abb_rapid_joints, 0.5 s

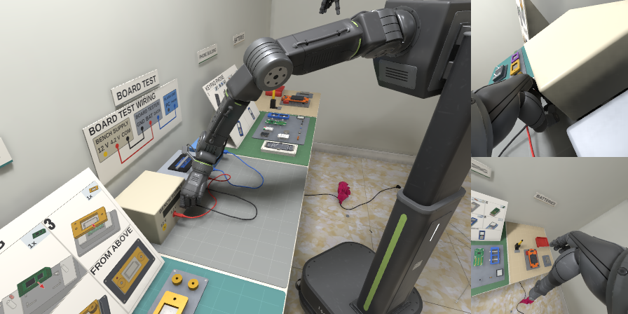R joints 122 33 -97 95 85 -80 63, 560 -97 518, 0 0 -100, 100 0 0, 81, tips 13 -10 103, 18 89 104, 3 89 105, -11 90 102, -24 88 86. L joints 53 82 -118 67 -116 46 -28, 204 719 35, 13 12 -98, 69 -72 0, 1, tips 16 -29 90, 16 -46 92, 6 -38 53, -8 -37 47, -19 -36 42. Torso joints 883. Base. Camera -430 883 596, 76 -39 -52, -46 -89 -1
T_ROB_R: MoveAbsJ [121.9,32.7,-97.4,94.6,84.9,-80.3,62.7], vmax, fine, tool0;
T_ROB_R: g_MoveTo 80.6;
T_ROB_R: Set_thumb [12.6,-10.3,103.3];
T_ROB_R: Set_index [17.7,89.0,104.3];
T_ROB_R: Set_middle [3.3,89.5,105.3];
T_ROB_R: Set_ring [-10.5,89.9,102.2];
T_ROB_R: Set_little [-23.7,87.8,85.8];
T_ROB_L: MoveAbsJ [53.4,82.4,-118.2,67.3,-115.7,46.4,-27.8], vmax, fine, tool0;
T_ROB_L: g_MoveTo 0.7;
T_ROB_L: Set_thumb [15.9,-28.9,90.2];
T_ROB_L: Set_index [15.5,-46.2,91.7];
T_ROB_L: Set_middle [5.6,-38.2,52.9];
T_ROB_L: Set_ring [-8.3,-36.6,46.6];
T_ROB_L: Set_little [-18.7,-35.7,42.3];
Set_torso [882.5];
Set_base [0.0,0.0,0.0];

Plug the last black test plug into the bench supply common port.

T_ROB_R: MoveAbsJ [122.1,32.9,-97.4,94.9,84.9,-80.4,62.8], vmax, fine, tool0;
T_ROB_L: MoveAbsJ [53.3,82.9,-118.2,68.5,-116.4,46.5,-26.9], vmax, fine, tool0;
T_ROB_L: g_MoveTo 0.3;
T_ROB_L: Set_thumb [19.6,-38.9,85.2];
T_ROB_L: Set_index [17.5,-37.2,85.7];
T_ROB_L: Set_middle [5.6,-37.8,53.2];
T_ROB_L: Set_ring [-8.4,-35.8,47.3];
T_ROB_L: Set_little [-18.3,-35.2,42.7];
Set_base [-0.2,0.0,0.0];
